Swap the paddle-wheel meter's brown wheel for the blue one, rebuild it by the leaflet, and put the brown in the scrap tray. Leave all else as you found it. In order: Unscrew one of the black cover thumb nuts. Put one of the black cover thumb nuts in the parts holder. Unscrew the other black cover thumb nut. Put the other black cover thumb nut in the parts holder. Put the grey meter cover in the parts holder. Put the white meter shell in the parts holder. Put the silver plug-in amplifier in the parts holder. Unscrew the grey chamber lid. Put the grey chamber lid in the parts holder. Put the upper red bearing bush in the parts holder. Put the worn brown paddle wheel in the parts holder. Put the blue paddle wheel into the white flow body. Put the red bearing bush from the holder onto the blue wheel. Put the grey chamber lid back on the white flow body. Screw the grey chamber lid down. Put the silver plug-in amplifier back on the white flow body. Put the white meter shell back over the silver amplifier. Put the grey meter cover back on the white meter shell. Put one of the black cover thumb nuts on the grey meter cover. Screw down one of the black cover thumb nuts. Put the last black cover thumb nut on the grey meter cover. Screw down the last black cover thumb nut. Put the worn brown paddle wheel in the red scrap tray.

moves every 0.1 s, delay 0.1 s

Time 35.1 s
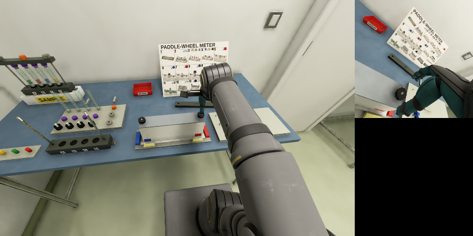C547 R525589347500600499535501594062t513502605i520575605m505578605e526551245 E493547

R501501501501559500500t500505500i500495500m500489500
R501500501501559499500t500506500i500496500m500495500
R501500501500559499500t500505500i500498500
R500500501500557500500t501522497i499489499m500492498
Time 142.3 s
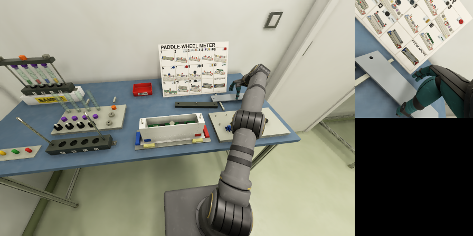C547 R584616409500600500488500599073t512497605i520582606m505582606e554575314 E493547

R483460450
R482460450
R482460450
R479462451
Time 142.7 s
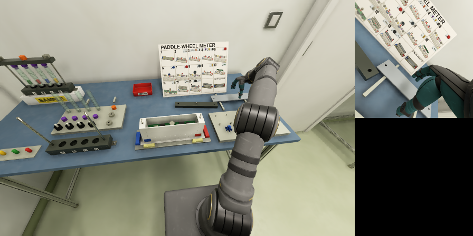C547 R579604394500600501488499599073t512497605i520582606m505582606e546558298 E493547

R475465452
R467470454
R459476458
R451483462
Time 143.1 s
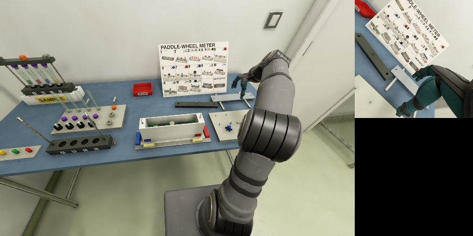C547 R570593378500600501488499599073t512497605i520582606m505582606e540549280 E493547

R446490468
R442495471
R440498474
R440499475
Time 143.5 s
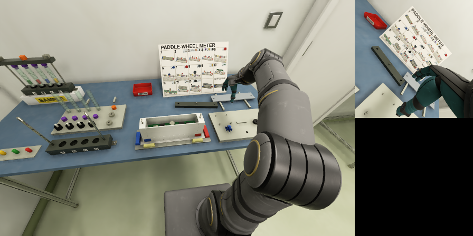C547 R549589366500600501488499599073t512497605i520582606m505582606e537547264 E493547

R440499475
R440499475
R440499475
R440499476
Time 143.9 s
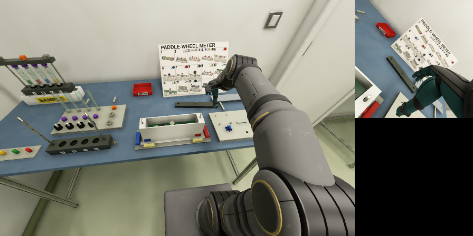C547 R528589357500600501488499599073t512497605i520582606m505582606e536548253 E493547

R441499476
R440499475
R441499475
R445507477
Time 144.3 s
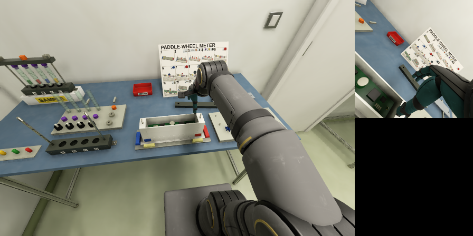C547 R510589350500600501488499599073t512497605i520582606m505582606e535549248 E493547

R452520480
R466532486
R481537492
R493533498
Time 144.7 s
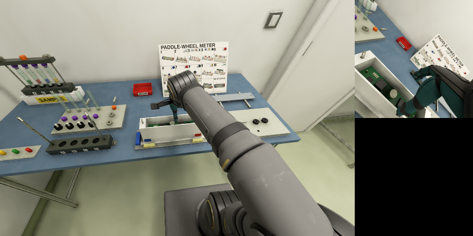C547 R495596343500600500488500599073t512497605i520582606m505582606e533550246 E493547

R499526500
R501517501
R501510501
R501505501
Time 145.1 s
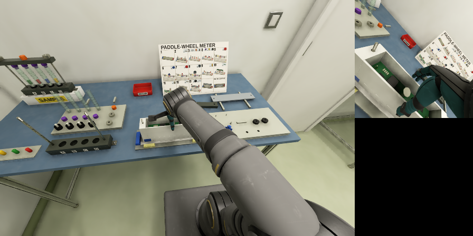C547 R494604343500600500488500599073t512497605i520582606m505582606e533550246 E493547

hold
R501501501
hold
Rt501504500i500496500m501496500
hold
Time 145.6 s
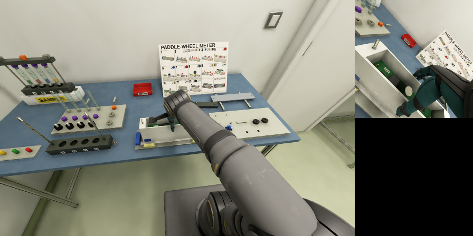C547 R494605343500600500488500599072t512497605i520582606m505582606e533549247 E493547

Rt500504500
Rt500504500i500497500m500496500
Rt500504500i500497500m500496500
Rt500504500i500497500m500496500
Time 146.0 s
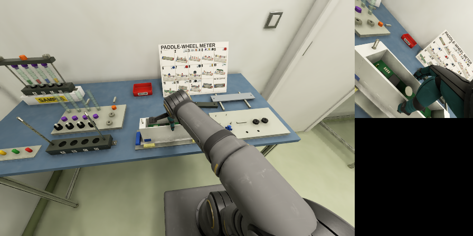C547 R494605343500600500488500599061t513503605i520576606m506576606e533549247 E493547

Rt500504500i500497500m500495500
Rt500504500i500497500m500495500
Rt500499500i500497500m500495500
Ri500496500m500500499
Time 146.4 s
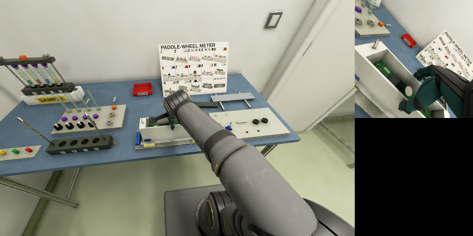C547 R494605343500600500488500599056t513504605i520573606m506572606e533549247 E493547

hold
Ri500497500
Rt500505500i500499500m500497500
Rt500513500i500495500m500493500
Rt501521499i500491500m499489499
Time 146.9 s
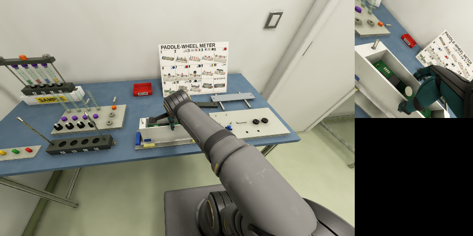C547 R494605343500600500488500599055t513504605i520572606m506571605e533549247 E493547

Rt501521498i499490499
Rt501521498i499489499m499489498
Rm500489498
hold
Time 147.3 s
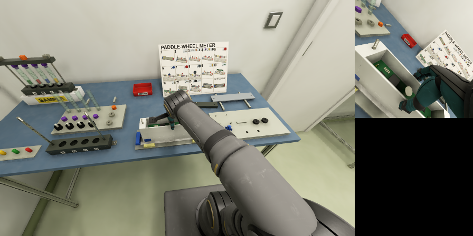C547 R494605343500600500488500599053t513505605i520571606m505571605e533549247 E493547

R501500502
hold
hold
hold
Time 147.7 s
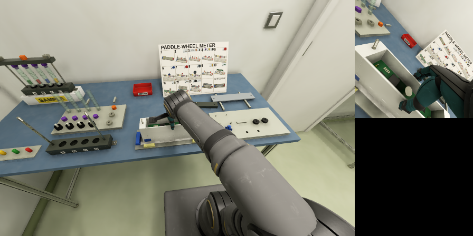C547 R494605343500600500488500599053t513505605i520570606m506571605e533549247 E493547

hold
R501496501
R501491501
R501483501
R501476500
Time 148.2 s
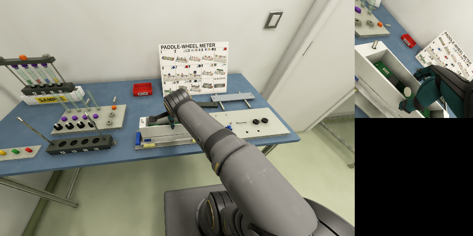C547 R494603343500600500488500599053t513505605i520570606m506571605e533549247 E493547

R500466500
R500460500
R500456501
R501456501
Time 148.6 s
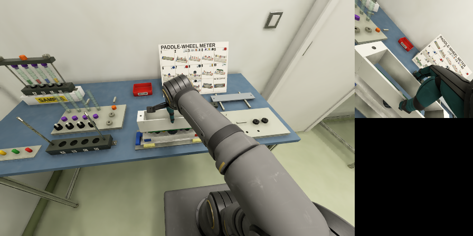C547 R494589343500600500488500599053t513505605i520570606m506571605e534549246 E493547

R501460501
R501466501
R501474501
R502480501
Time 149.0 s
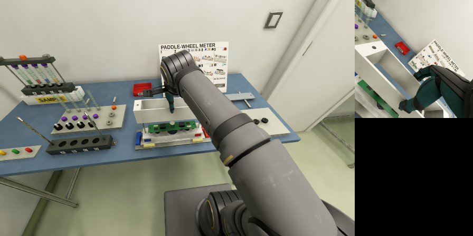C547 R494579343500600500488500599053t513505605i520570606m506571605e533549248 E493547

R508488504
R516494507
R529499512
R539500517
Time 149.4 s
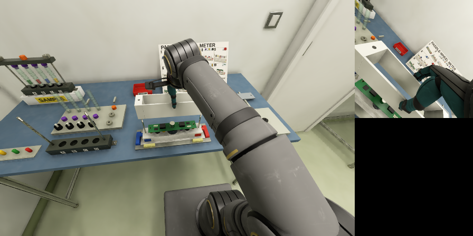C547 R498576345500600500488500599053t513505605i520570606m506571605e534549249 E493547

R549500521
R555500524
R559500525
R561500526
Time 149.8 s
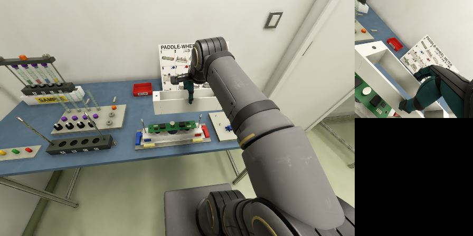C547 R516576352500600500488500599053t513505605i520570606m506571605e535548251 E493547

R561500526
R561500526
R561500525
R561500525
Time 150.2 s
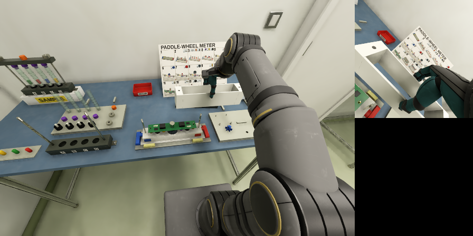C547 R539577362500600500488500599053t513505605i520570606m506571605e536547259 E493547

R561500525
R560501526
R560503527
R558506529
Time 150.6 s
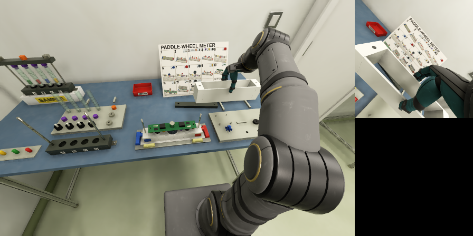C547 R557577369500600500488500599053t513505605i520570606m506571605e538548272 E493547

R556511531
R553516534
R549522536
R546526537
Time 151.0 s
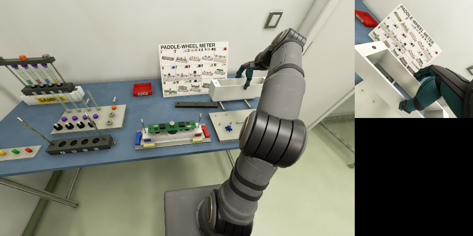C547 R575582380500600500488500599053t513505605i520570606m506571605e543552289 E493547

R543530538
R541532538
R537537536
R532542530
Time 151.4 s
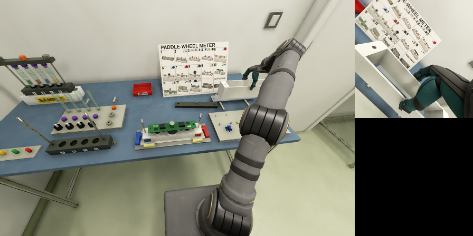C547 R590593393500600500488500599053t513505605i520570606m506571605e553564304 E493547

R521544521
R511543511
R503536504
R500528500
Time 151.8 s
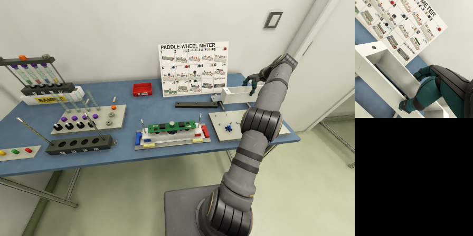C547 R595608398500600500488500599053t513505605i520570606m506571605e557570309 E493547

R499519500
R499513500
R499507500
R500503500
